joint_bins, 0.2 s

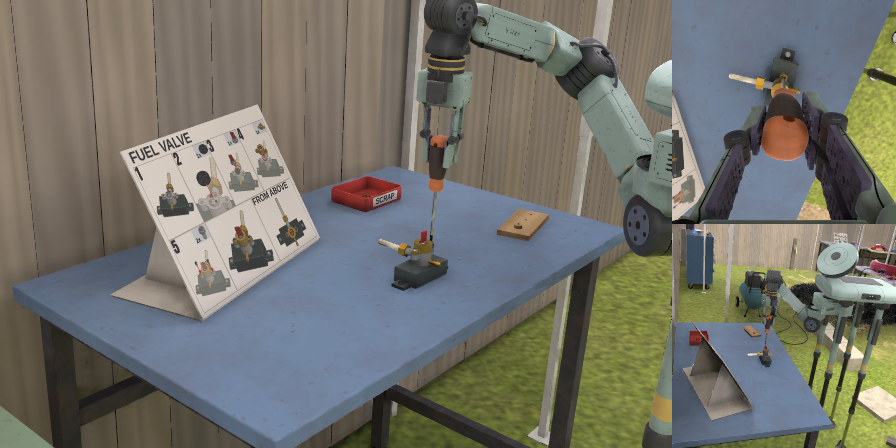R joints 30 124 -64 100 -51 105 153, 560 220 236, 0 0 -100, -93 -36 0, 32. Torso joints 585. Base. Camera -384 1311 631, 70 -63 -35, -66 -75 3

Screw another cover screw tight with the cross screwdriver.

127 127 129 127 128 130 122 0 128 128 128 128
